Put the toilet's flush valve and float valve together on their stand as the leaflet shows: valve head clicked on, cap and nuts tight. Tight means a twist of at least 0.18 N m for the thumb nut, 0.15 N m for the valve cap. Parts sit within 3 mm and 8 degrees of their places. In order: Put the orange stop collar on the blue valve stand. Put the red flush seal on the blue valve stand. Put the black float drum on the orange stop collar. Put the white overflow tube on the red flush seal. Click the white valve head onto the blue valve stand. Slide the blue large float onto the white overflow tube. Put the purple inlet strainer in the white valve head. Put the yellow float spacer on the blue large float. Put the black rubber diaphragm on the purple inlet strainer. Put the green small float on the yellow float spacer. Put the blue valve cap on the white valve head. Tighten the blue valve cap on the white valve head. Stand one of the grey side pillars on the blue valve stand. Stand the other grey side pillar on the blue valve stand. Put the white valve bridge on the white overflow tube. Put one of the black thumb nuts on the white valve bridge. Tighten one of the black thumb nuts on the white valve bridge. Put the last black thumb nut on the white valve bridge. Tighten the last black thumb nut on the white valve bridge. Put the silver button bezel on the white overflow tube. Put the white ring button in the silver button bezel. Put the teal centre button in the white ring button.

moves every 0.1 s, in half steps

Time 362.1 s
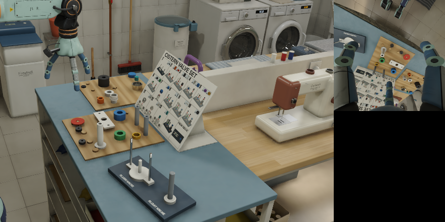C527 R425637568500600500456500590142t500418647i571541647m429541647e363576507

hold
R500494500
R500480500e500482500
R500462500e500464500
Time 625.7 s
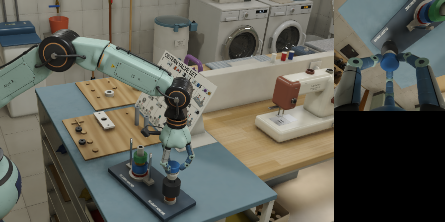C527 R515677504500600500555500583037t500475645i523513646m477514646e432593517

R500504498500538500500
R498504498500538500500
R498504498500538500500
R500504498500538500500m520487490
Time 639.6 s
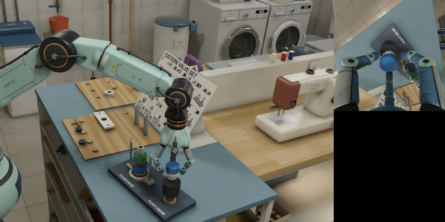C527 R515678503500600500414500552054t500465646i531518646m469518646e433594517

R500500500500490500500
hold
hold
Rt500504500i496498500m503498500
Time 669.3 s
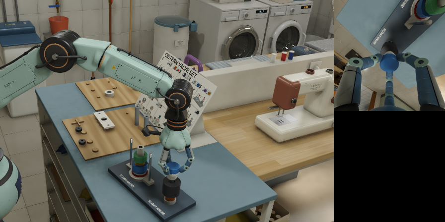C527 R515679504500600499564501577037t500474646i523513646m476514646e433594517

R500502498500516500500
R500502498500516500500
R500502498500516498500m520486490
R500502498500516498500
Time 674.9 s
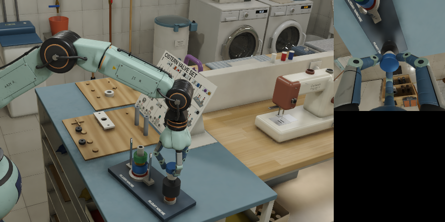C527 R516679504499600500597501475037t500474646i523512646m476513646e433594517

R500502498500510498500i477490489m518484491
R500502498500510498500
R500502498498510500500
R500502498498510500500
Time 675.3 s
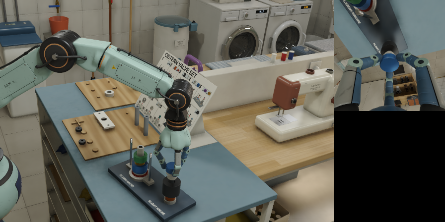C527 R516679504500600500595500468037t500474646i523513646m476513646e433594517

R500502498500510500500
R498502498500510500500
R500502498500510500500
R500502498500510500500
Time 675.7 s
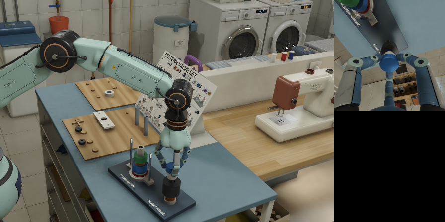C527 R516679504500600500593500463037t500474646i523513646m476513646e433594517

R498502498500510500500
R500502498500510500500
R500502498500510500500
R498502498500510500500
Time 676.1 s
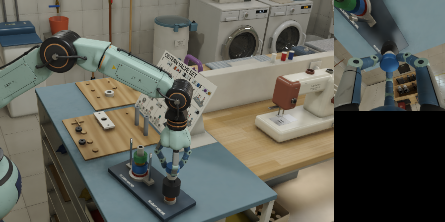C527 R516679504500600500590500456037t500474646i523513646m476513646e433594517

R498502498500508500500
R500502498500506500500
R500500498500504500500
R498502498500504500500
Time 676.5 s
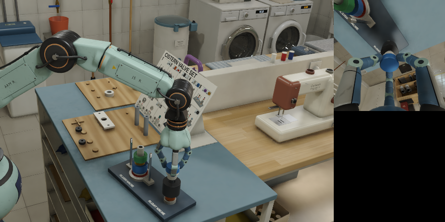C527 R516679504499600500588500453037t500474646i523513646m476513646e433594517

R498502498500504500500
R498502498500504500500
R500502498500504500500
R500502498500504500500
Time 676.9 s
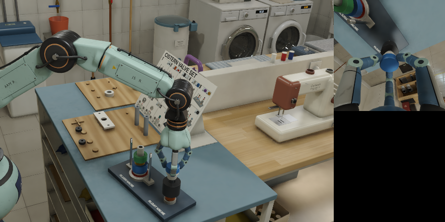C527 R516679504499600500587500450037t500474646i523513646m476513646e433594517

R498502498500504500500
R498502498500504500500
R498502498500506500500
hold
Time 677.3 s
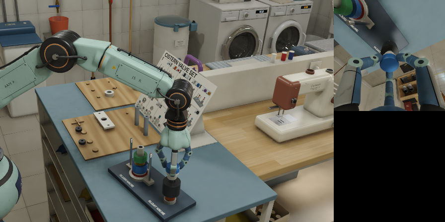C527 R516679504500600500585500448037t500474646i523513646m476513646e433594517

R500502498500506500500
R500502498500510500500
R498502498500510500500
R498502498500510500500
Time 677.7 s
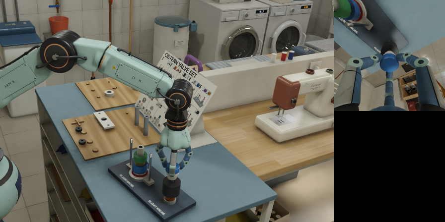C527 R516679504499600500582500443037t500474646i523513646m476513646e433594517

R498502498500510500500
R498500498500510500500
R498502498500508500500
R500502498500506500500
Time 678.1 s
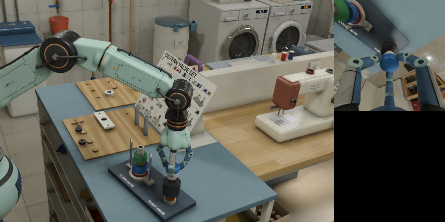C527 R516679504499600500579500439037t500474646i523513646m476514646e433594517

hold
R498502498500504500500
R498502498500504500500
R498502498500504500500
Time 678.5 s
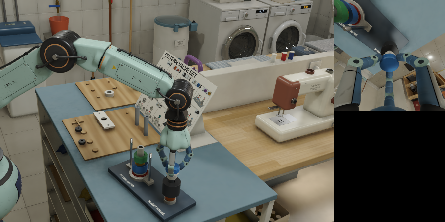C527 R516679504499600500578500437037t500474646i523513646m477514646e433594517

R498502498500506500500
hold
R500502498500504500500
R500502498500504500500
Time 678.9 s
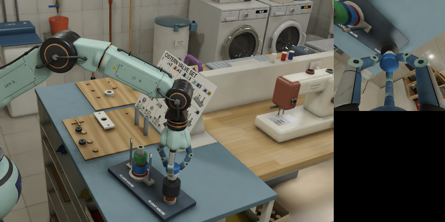C527 R516679504499600500576500435037t500474646i523512646m477514646e433594517

R498502498500504500500
R498502498500504500500m517483490
R500502498500506500500
R500500500500500500500
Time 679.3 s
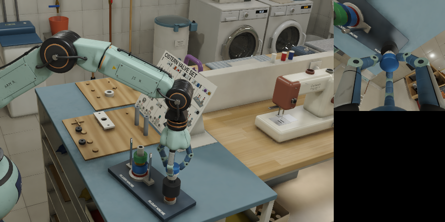C527 R516679504499600500575500434037t500473646i523512646m477514646e433594517

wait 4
Ri478491490m518485491
Rt500508497i489496496m508492496
Rt500499500i500500501m500500501
Rt500498500i502501500m498501500
Rt500496500i503502500m496502500
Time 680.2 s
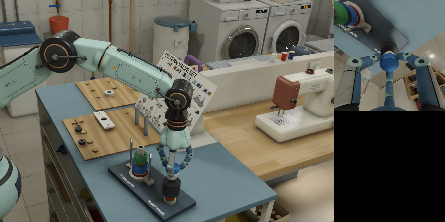C527 R516679504499600500576500435041t500471647i525513647m476515647e433594517

Rt500494499i505504499m494503499
Rt500494500i505504500
Rt500497500i503503500m497501500
hold
hold
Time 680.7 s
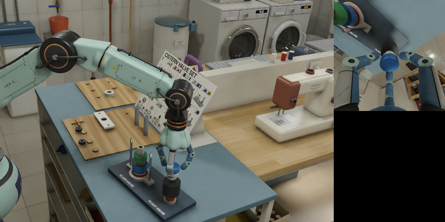C527 R516679504499600500575500434053t500466646i530517647m470517646e433594517

R500492500
R500482500500498500500i499500500
R498468500500496500500t500504499i495497499m505497499
R497460504500494500500t500502500i499499500m502499500
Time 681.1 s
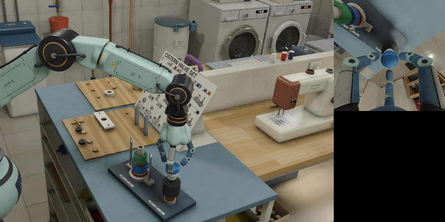C527 R516674504500600500577500436048t500467646i527516646m472516646e432593517

R491460525500488500500t500505499i494496498m506496498
R484468550500484500500t500499501i500500501m499501501
R477482575500478500500t500503499i495497499m504498499
R472496590500474500500t500499501i501501501m498501501
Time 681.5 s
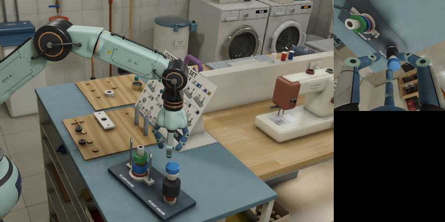C527 R513668514500600500584500445044t500469646i525515646m474515646e428588522

R475504597500474500500t500503499i497498499m504498499
R480504598500474500500t500499501i501501501m499501501
R481504596500472502500t500503499i496498499m504498499
R479504596502472502500t500501501i501501501m500500501
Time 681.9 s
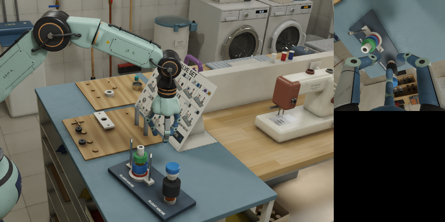C527 R507669538500600499594500466040t500471646i523513646m476514646e424584531

R475504595502474500500t500503499i496497499m504497499
R471504594502472500500t500501501i501501501m500500501
R470506590502474500500
R472508590500474500500t500499500i501500500
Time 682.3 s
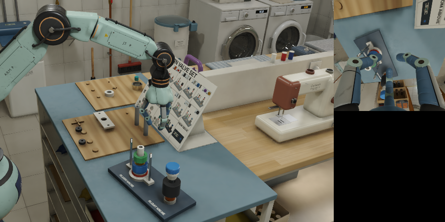C527 R502670559500600500599500486038t500472647i523514647m476514646e421582539

R473510595500474500500t500501500i501500500
R475512595502476500500i499499500m501499500
R475514593502478500500t500505499i495497498m506497498
R475516593500480500500t500499500i499500500m501500500
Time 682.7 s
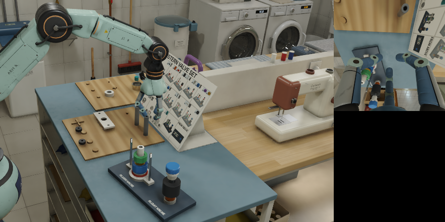C527 R496673579500600499600500504033t500475646i521512646m479512646e419583548

R479520596500484500500t500500501
R481522596502486500500t500499501m498501501
R483524586502486500500
R484522570502488500500
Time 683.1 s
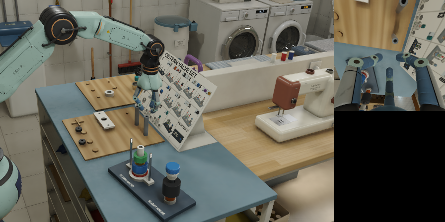C527 R492678599500600499599500515036t500474647i522513646m478513647e420588557

R486528552502492500500
R491536537500496500500
R496536522
R498532510
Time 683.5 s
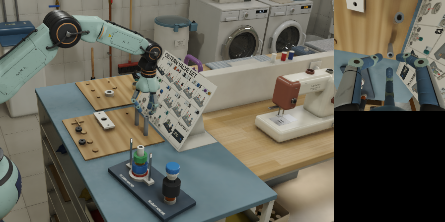C527 R491685606500600499598501517036t500474647i522513646m478513647e422593562

R499520504
R498512502
hold
R500502500500498500500
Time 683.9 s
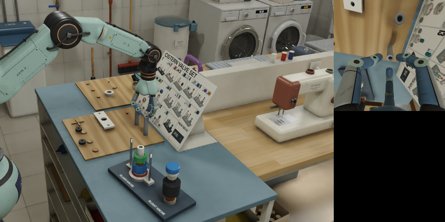C527 R490687607500600499598500518036t500474647i522513646m478513647e422594563

hold
hold
hold
R500504502
R502510502
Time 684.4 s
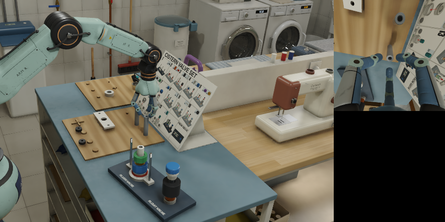C527 R491688607500600499598500518036t500474647i522513646m478513647e422594563

R502514502
R502516502
R500518502t500502500m501499500
R500524500t500505498i496497498m505497498
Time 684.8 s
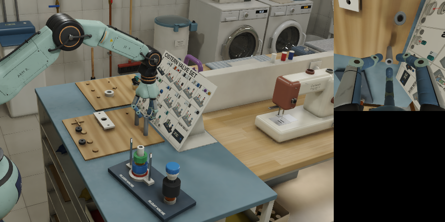C527 R491692607500600499598500518035t500475647i522513646m478513647e423596564

R500528500t500503500i498499500m502499500
R500528500t500505498i495497498m506497498
R500526502t500500501i499500501m500500501
R500522500t500504499i496498499m505497498
